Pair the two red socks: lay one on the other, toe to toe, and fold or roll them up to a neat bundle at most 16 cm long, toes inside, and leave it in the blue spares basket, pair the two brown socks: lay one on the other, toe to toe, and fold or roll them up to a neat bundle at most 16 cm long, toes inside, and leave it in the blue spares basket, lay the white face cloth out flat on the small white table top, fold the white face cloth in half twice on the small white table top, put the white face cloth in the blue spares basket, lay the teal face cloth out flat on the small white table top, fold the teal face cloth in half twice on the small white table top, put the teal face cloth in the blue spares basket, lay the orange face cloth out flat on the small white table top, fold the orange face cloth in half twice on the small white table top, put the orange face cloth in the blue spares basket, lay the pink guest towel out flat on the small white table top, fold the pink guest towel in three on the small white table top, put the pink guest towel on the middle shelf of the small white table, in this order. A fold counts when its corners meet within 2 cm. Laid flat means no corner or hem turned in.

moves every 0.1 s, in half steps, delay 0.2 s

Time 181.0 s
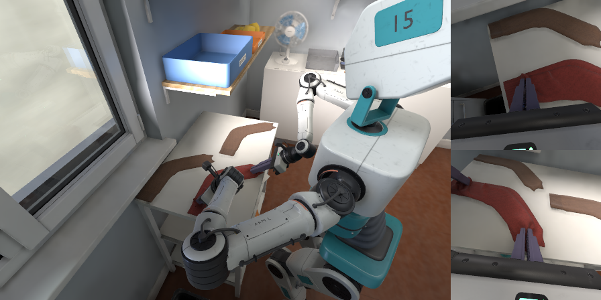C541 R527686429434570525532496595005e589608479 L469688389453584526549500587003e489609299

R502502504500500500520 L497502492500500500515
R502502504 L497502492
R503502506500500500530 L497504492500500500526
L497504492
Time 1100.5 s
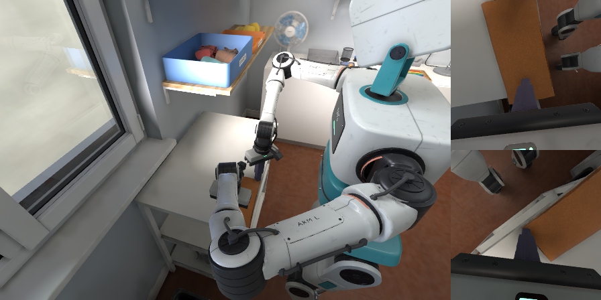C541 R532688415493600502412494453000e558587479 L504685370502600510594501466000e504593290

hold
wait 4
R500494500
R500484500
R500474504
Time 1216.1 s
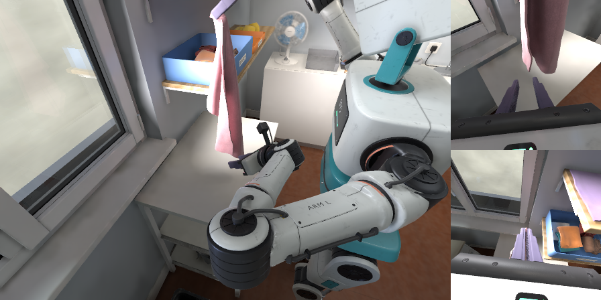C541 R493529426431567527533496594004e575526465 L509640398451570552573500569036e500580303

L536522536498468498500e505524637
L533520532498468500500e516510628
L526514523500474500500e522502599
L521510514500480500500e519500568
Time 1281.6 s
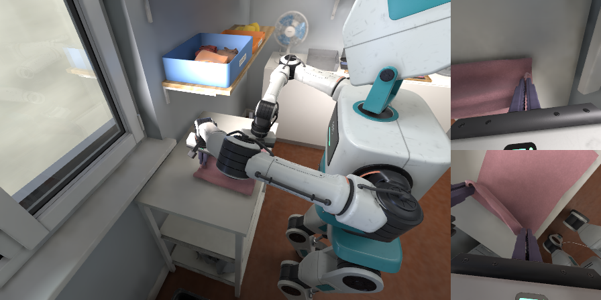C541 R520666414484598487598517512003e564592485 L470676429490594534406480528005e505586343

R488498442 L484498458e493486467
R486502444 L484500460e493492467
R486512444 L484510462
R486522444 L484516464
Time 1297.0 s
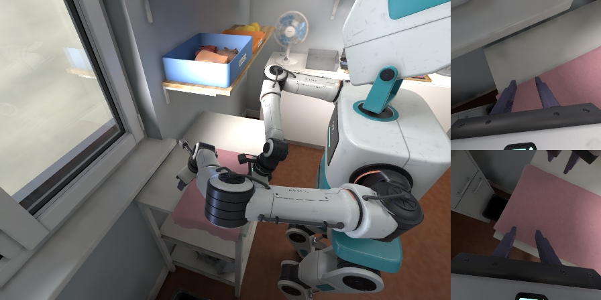C541 R509673383464593505504497600049e543589452 L455676404462589525555500583050e500587318

R533522582502514502500e524502557 L518522580502486504500
R531528582502512500500e528508559 L518532578502488502500
R530534576500512500500e530516558 L520538575502490502500
R527538567500510500500e529522549 L521542571502492502500
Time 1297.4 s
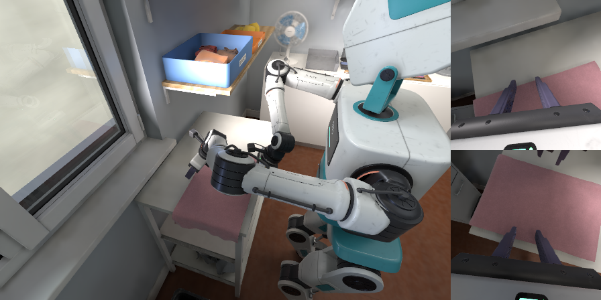C541 R517677400462592509517497599049e549589464 L460679422457588521544500590050e503590338

R520536554502506500500e522518537 L516536556502494502500
R514528540502504500500 L510528539500496502500
R508516519 L502514518
R503506506
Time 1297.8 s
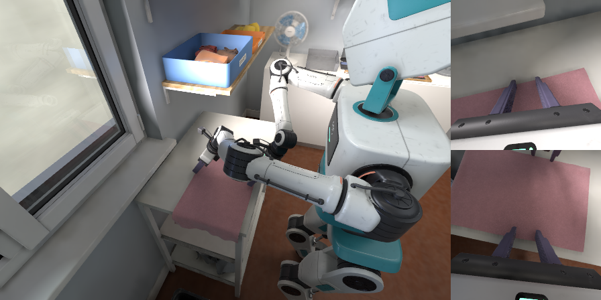C541 R523685415463592512523497597049e555593475 L464688437455587519538500592050e509600354

hold
R500500500
hold
L500504500500500498500
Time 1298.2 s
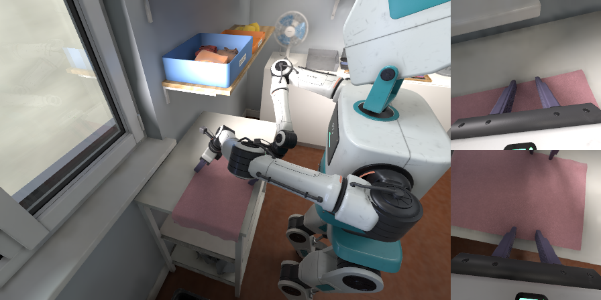C541 R524687418463592513524496597049e556594477 L464689439454587518537500593050e511602357

hold
hold
hold
hold
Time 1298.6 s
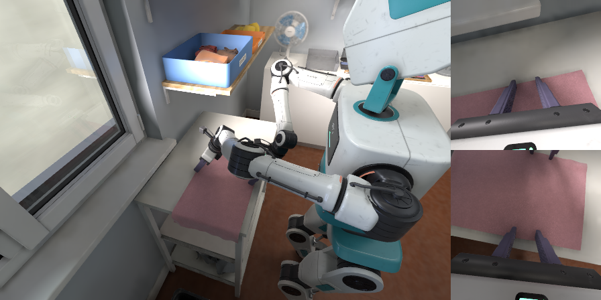C541 R524687418463592513524496597049e556594477 L464689440454587518537500593050e511602357

R500502500
hold
R500504502 L502502500
R503504508 L505502507
R510502519 L510504519
R513502528 L513504526
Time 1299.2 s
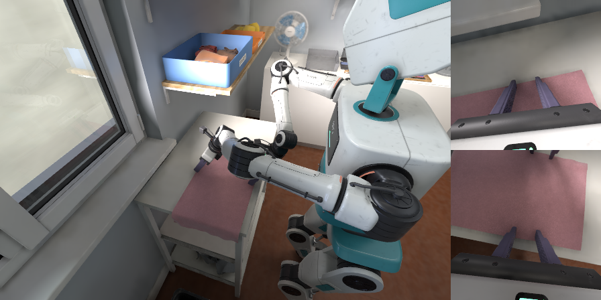C541 R524687418463592513524496597049e556594477 L464689440454587518537500593050e511602357

R513502530 L515502526
R513502528 L513502526
R513502526 L513502526
R513502526 L513504526
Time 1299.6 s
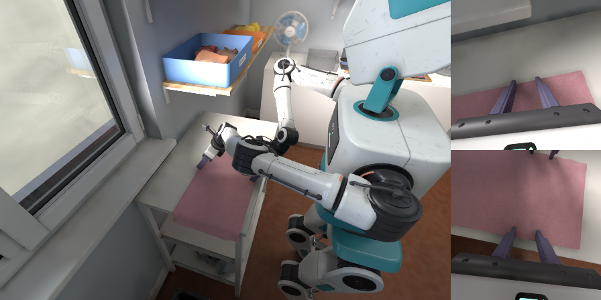C541 R527687423463592513524497597049e560594482 L467689445454587518537500593050e514603361

R513502528 L513504526
R511502527 L513502526
R513502526 L513502526
R513502526 L513502526
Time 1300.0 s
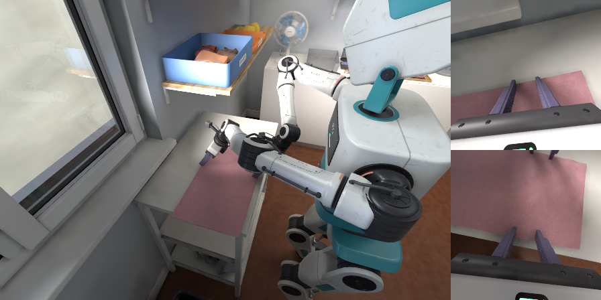C541 R530687429463592513524496597049e565594487 L470689450454587518537500593050e518605366

R498500500 L500500500500500500500
hold
hold
hold
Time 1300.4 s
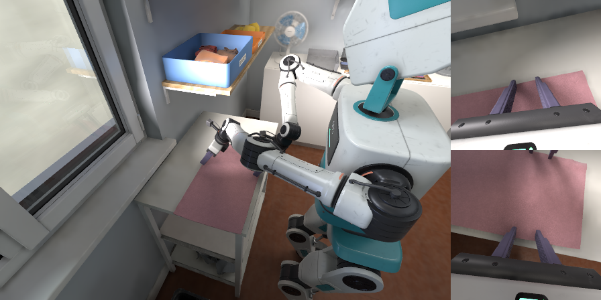C541 R531687431463592513524496597049e568593489 L470689452454587518536500593050e520606368

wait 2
R500504500 L502504502
L502506502
R500506500 L502508502
R500506500500500500494 L504508502500502500494
R500500500 L500500500500500500500
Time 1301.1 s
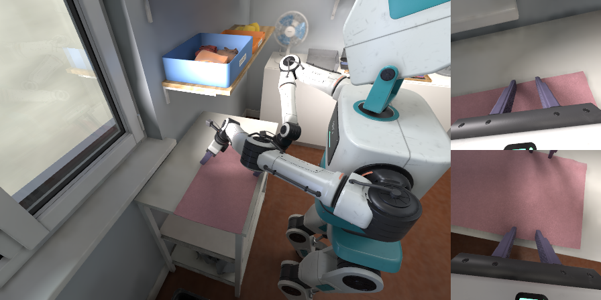C541 R531687431463592513524496597049e568594489 L470689452454587518536500593050e520606368

L498500500
hold
hold
hold
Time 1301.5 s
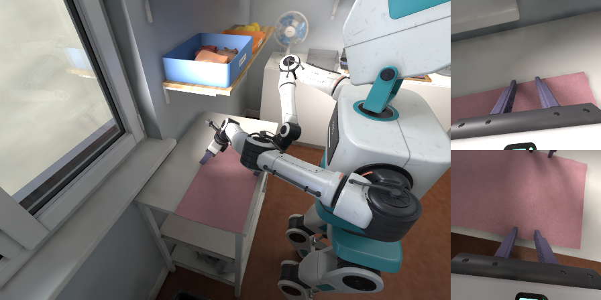C541 R531687431463592513524496597044e568594489 L469689452454587518536500593044e520606368

hold
L502496498500506502500
L502492496500514504500
L501492494502518504500
L502496496502518504505
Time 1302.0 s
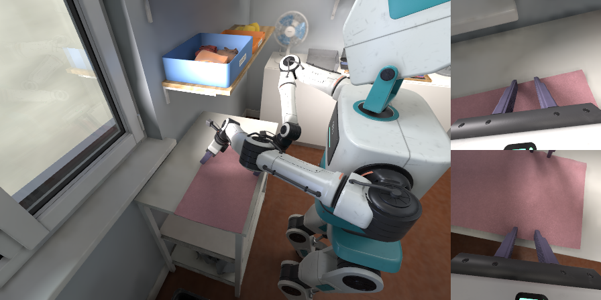C541 R531687431463592513524496597044e568594489 L470688451454586519539500592044e520606367

L502498498502518502500
L504498502504520502500
L504500502504520504500
L506500503502520502500
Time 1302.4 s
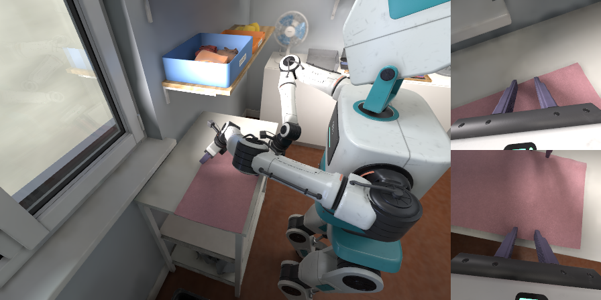C541 R531687431463592513524496597043e568594489 L470687451454585527552500586044e515602362

L504500504502516502500
L504500504502512502500
hold
L500500500500502500504
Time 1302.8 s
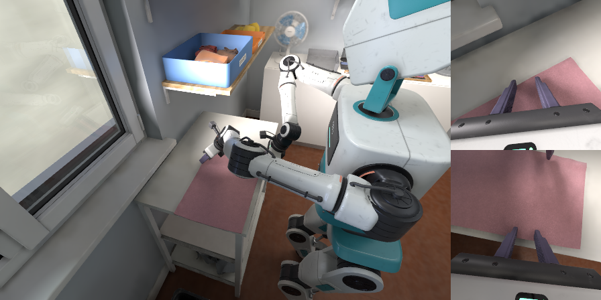C541 R531687431463592513524496597044e568594489 L472687451457583535563500578049e512601358

hold
hold
hold
L500500500500498500497
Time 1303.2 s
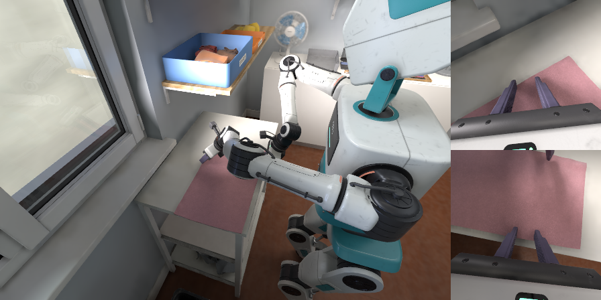C541 R531687431463592513524496597044e568594489 L472687452457583536564500577053e511601357

hold
hold
L500500500500500500507
hold
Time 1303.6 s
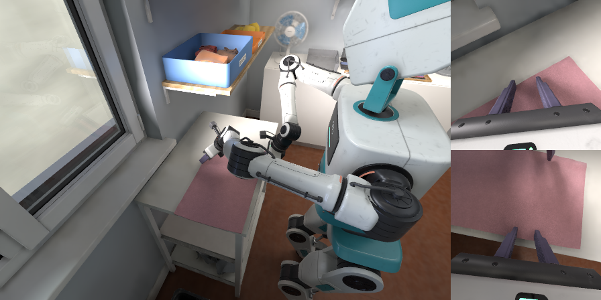C541 R531687431463592513524496597044e568594489 L472687452457583535564500577053e511601357

hold
R500504500 L500508500
R500506500 L500514498
L502514500
R500506500 L500512500
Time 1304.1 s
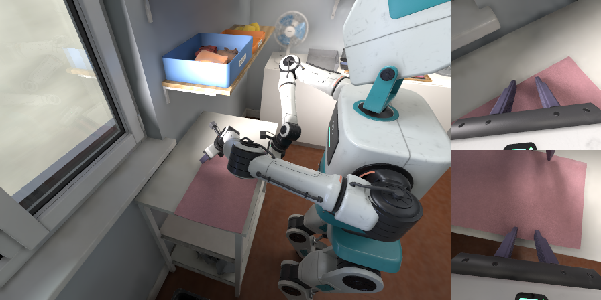C541 R531687431463592513524496597044e568594489 L472688452457583535564500577050e511602357

L500512500
R500508500 L500512498
hold
L500512500498500498494
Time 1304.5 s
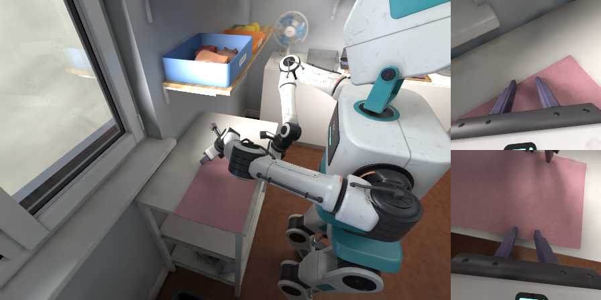C541 R531687431462592513524496597044e567594489 L472689452456583536564500577050e512603357

hold
hold
hold
hold
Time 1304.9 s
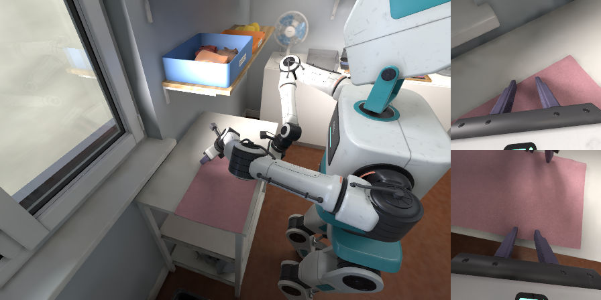C541 R531687431462592513524496597044e567594489 L472689452457583536564500577050e512603357

hold
R500508500498500498494 L500512498500500500493
L500510496
R500508500500500500490 L499510492498500498494
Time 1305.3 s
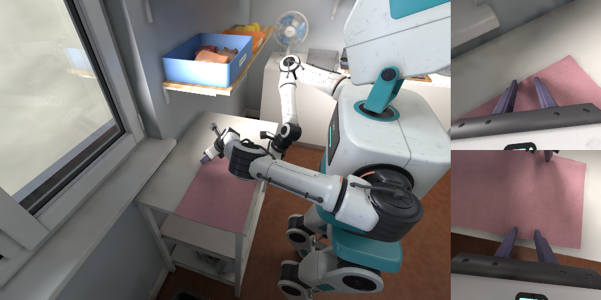C541 R531687431462592513524496597044e567594489 L472689452457583536564500577038e512603357

R498506498500500500490 L497512492
R498508496498500498490 L497512492498500498494
R499508494498500498490 L497512490
R499508492500500498490 L497512490498500500494
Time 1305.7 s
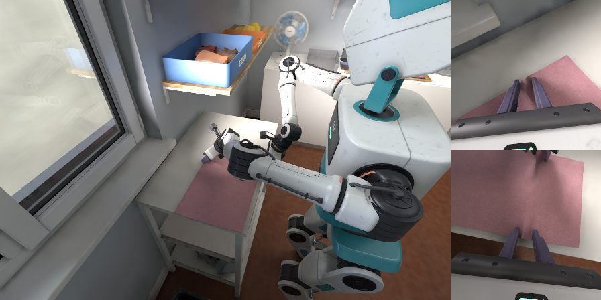C541 R530687430462592513524496597034e567594489 L472689451457583536564500577026e511602357

R499508492500500500490 L497512490
R499508492498500500490 L497512490498500498493
R499508494498500498490 L495512487
R499508492498500498490 L495512489498498500495
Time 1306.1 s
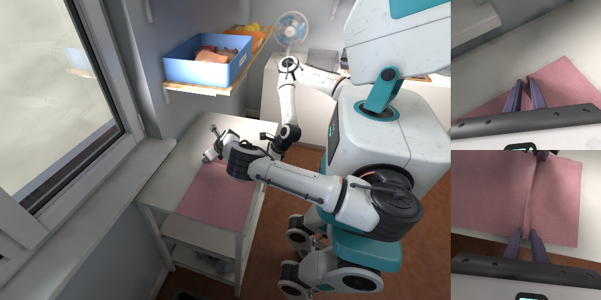C541 R530687429462591513524496597021e566595487 L472689450457582536564500576014e510602355

R501508492498500498493 L495512489498498500500
R501508492498500498493 L495512489
R501508492498500498494 L495512487
R499508490498500498494 L495512487
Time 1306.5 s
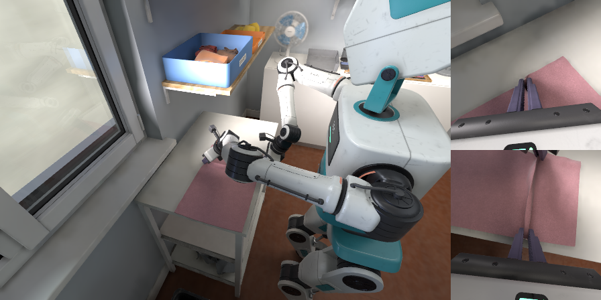C541 R529687428462591513524496597012e565595486 L471689448457582537564500577009e509602354

R499508490498500498494 L493512487
R499508490 L493512487
hold
L495510493
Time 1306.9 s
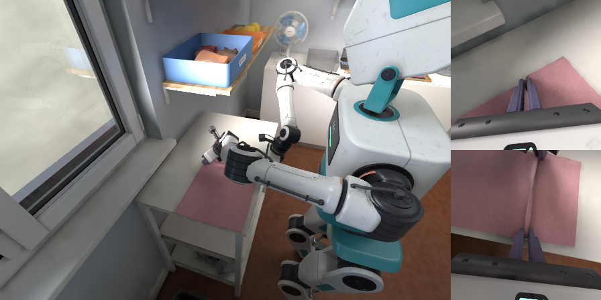C541 R529687426462592513525496597012e564595485 L471689447457583537564500577008e509601353

hold
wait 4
L498502500500500500500
hold
L498504500500500500495
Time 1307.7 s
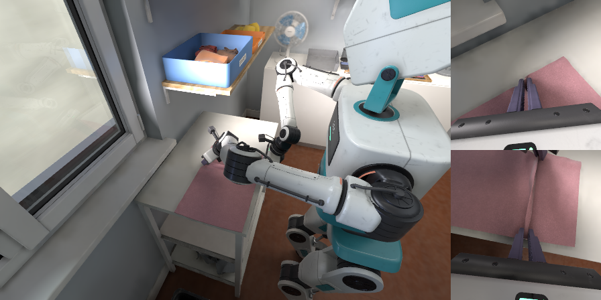C541 R528687426462592513524496597012e563596485 L471689446457583537564500577008e508601352

hold
L500502500
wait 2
R502508498
L500500500
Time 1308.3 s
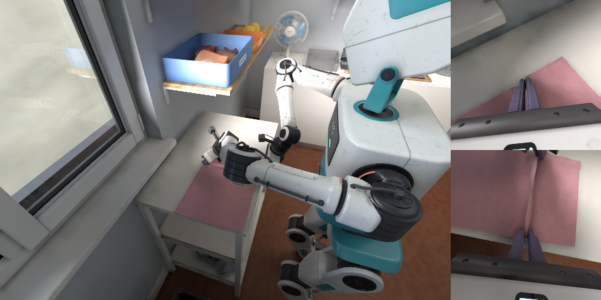C541 R528687426462592513524496597012e563595485 L471689446457583537564499576005e508601352

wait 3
L498502502500500500514
L498502500500500500505
hold
hold
L498502502500500500494
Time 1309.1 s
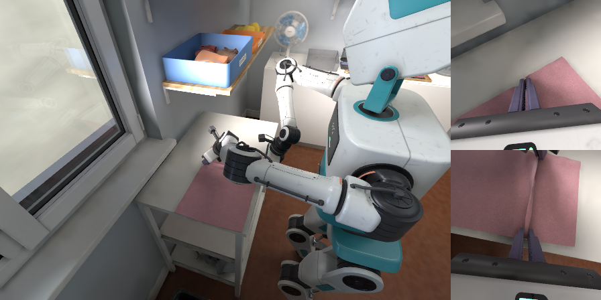C541 R528687426462592513524496597012e563596485 L471689446457583537564499577005e508601352

L500502502500500500495
hold
hold
hold
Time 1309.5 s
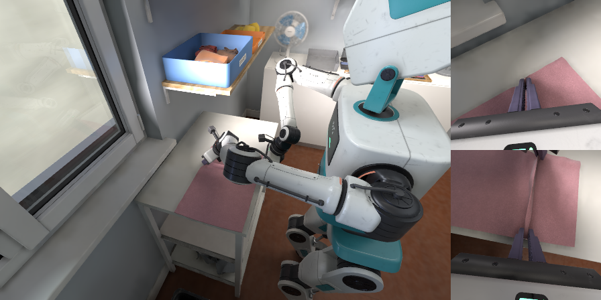C541 R528687426462592513524496597012e563596485 L471689446457583537564499577006e508601352

L498502500500500500490
hold
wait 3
R504508504500500500500 L498506504498498500500
R507506511 L497510510496498500500
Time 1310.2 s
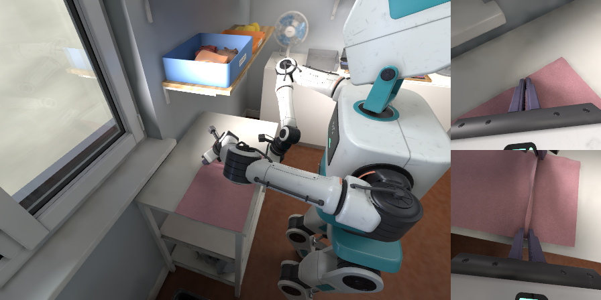C541 R528687426462592513524496597012e563596485 L471689446457583537564499576005e508601352

R510506519 L500508518496498500500
R513504526 L504506523
R512504521 L506506521
R508502515 L504506517
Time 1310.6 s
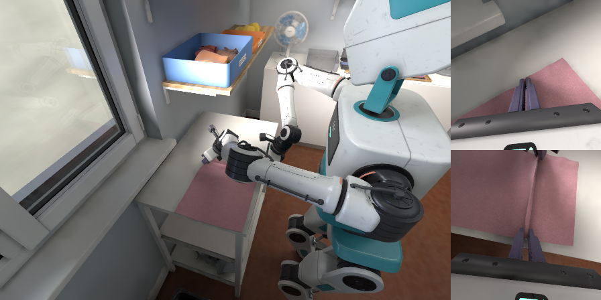C541 R529687428461591513524497597012e565596487 L471689448457583535563501577005e510602355

hold
hold
hold
R501494492 L495496493
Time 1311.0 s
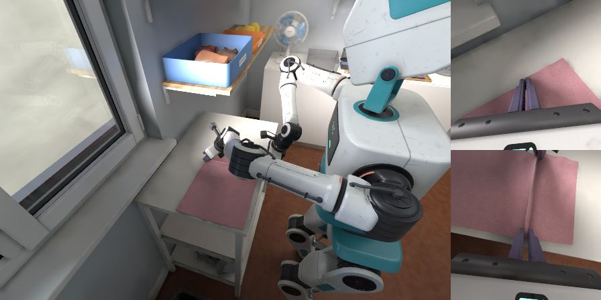C541 R531687431461591513524497597012e568595490 L472689451457583534563501578005e512603358

R498486482 L492486481
R493476469e474482477 L489476469
R490468463 L488468463
R490466461 L486464460
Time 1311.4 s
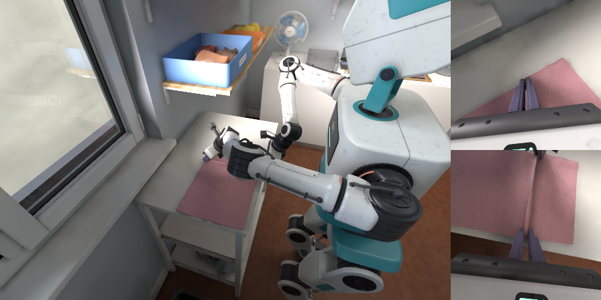C541 R530686429462592513525496597012e567594488 L471688450457584534563501577005e510601356

R490468461 L484462462
R488466463 L484462460500498498500
R488464463 L484464460502496498500
R490466461e477476467 L482464462502496498500
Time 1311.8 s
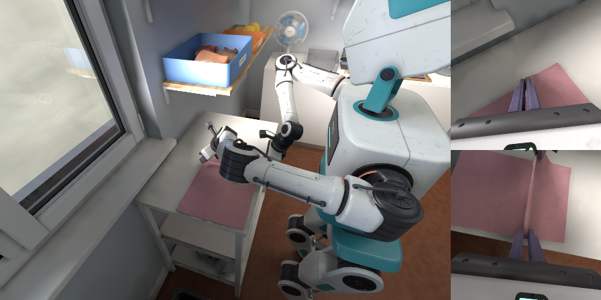C541 R528679421462592513525496597012e560590482 L469681441457583534563501577005e506594347

R489472457e474478459 L480468462504496496500e490472459
R487478452500498500500 L480472458505494494500
R487484450 L481478452505492494500
R487486452500496498500 L479482451507490493500
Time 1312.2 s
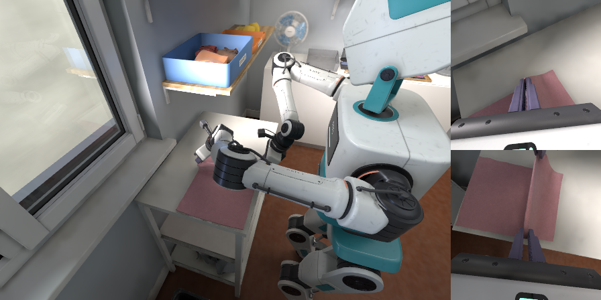C541 R525671412462591513525496597012e555586474 L465673433458584535561498579005e503588338

R487488452500494500500 L479486453509490493500
R485490450498494500500 L479490451509488493500
R485494450498494500500 L477492451509488491500
R485500452500492500500 L475496451509488489500
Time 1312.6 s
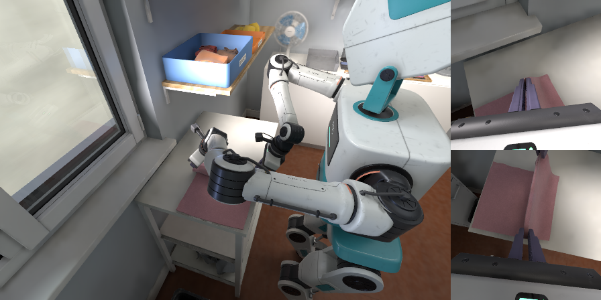C541 R521668402462591513522496597012e550585465 L462670422460584536556491582005e501586326

R487504452500488500500e484500460 L477502449509486489500
R487504450498486500500 L479504451509486491500
R489506449498486500500 L481504454509486491500
R489510449498484498500 L481508454509486489500
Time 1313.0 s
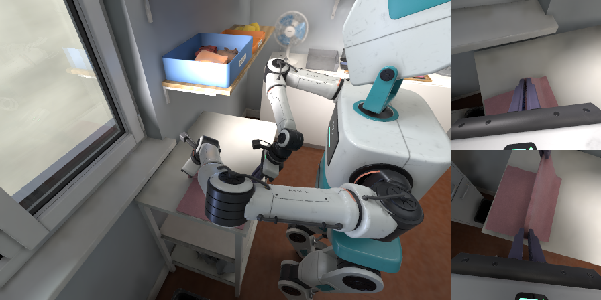C541 R517667391461591511516496599012e546585457 L457669412464585538547481586005e500587315

R489514451500482498500 L479510451509486489500e504506460
R489522453500482500500 L481516452509486491500
R489526455498482500500 L485524456507488493500
R488530459498484500500 L484530458505492494500
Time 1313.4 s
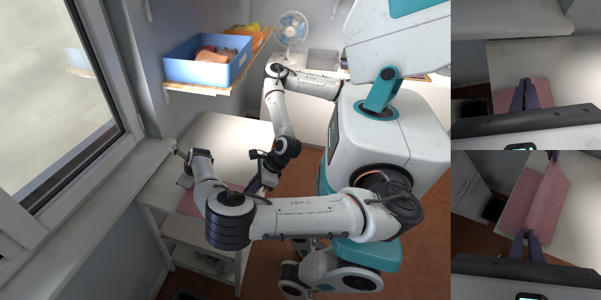C541 R514669380460592506505495600012e543587449 L454671401467586540536473589005e500588305

R488536461498488500500 L482532462504494496500
R490540461 L484534464
R490540463e494520463 L486536466
R493534471500498500500e495518469 L487530472e503512486
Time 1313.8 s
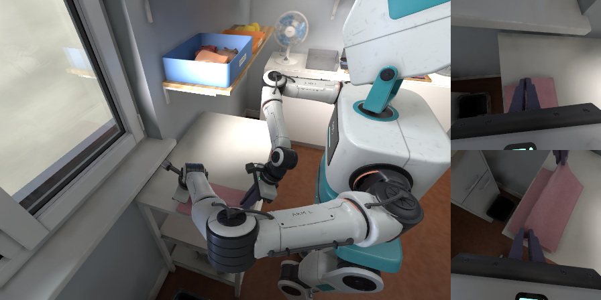C541 R511675371460592502494496600011e541592443 L451677392469586541529468590005e501592298

R496524481e498516484 L490522481
R499514492 L493510493
hold
hold
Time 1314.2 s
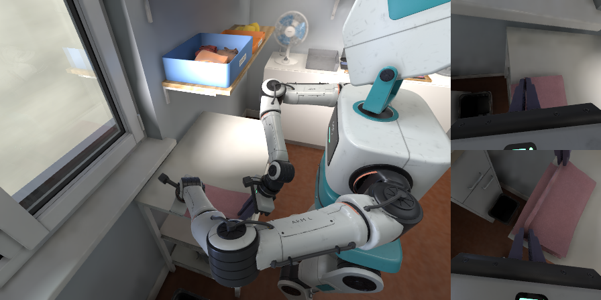C541 R509682365460591501494496600011e540596436 L449684386469586541529467590005e502595295

hold
R503498494 L498496496
R503496490 L501494492
R501498490 L501494490
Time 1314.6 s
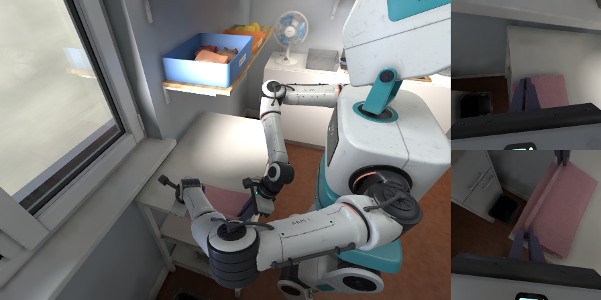C541 R509683365460591501493496600011e540597436 L449685385469586541529468590005e502596295

R501502490 L501498490
R501504492 L501502490
R501506492 L503504492
L502504496
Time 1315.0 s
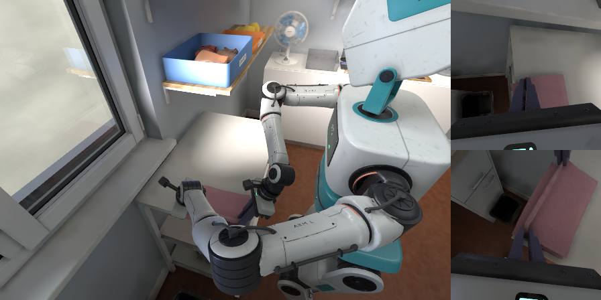C541 R509683363460592501493496600011e540597434 L449685383469586541529468590005e503596293

hold
hold
hold
R502490502498498500500 L500490502502498500500
R504480504498496500500 L501480506
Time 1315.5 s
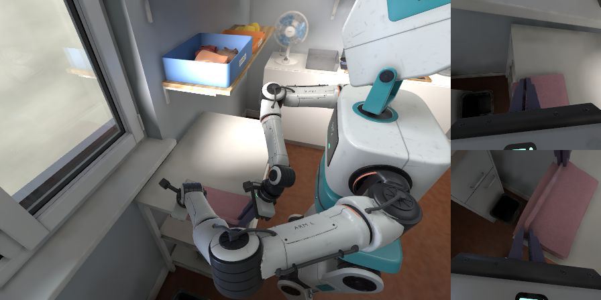C541 R509683362460592501493496600011e540598433 L450685382469586541529467590005e503596292

R505474507500494500500 L503472508
R503470508500494500500 L503466510502500500500
R505468511500494500500 L505464511e502476498
R507466513 L505464511
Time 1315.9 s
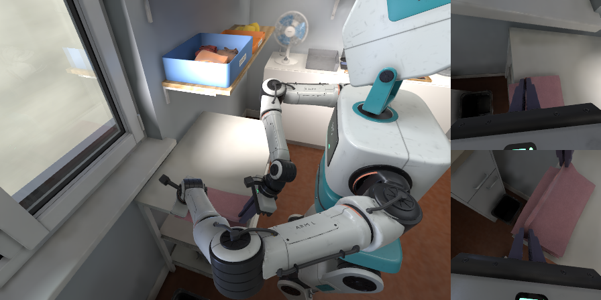C541 R510678363460591499489497599011e540594437 L450679384468585542528466590005e503594291

R507466513 L507466513
R504470515 L507466513
R504470515 L507468513
R506468515 L507468513
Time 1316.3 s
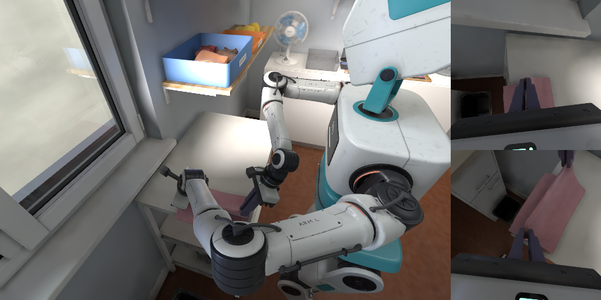C541 R511671366459591498488497599011e541591440 L452673386468585542528466590005e504590291

R506470515 L507472511
R507478509 L505480509
R502500496 L500500496
R498520484 L496518483
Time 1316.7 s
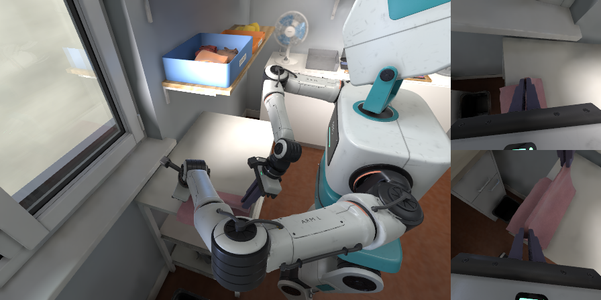C541 R512665369460591498488497599011e542586444 L453666388468585542528466590005e504587292

R496528477 L492528477
R496528477 L492528477
R496528479 L494528479
R498530482 L494532479
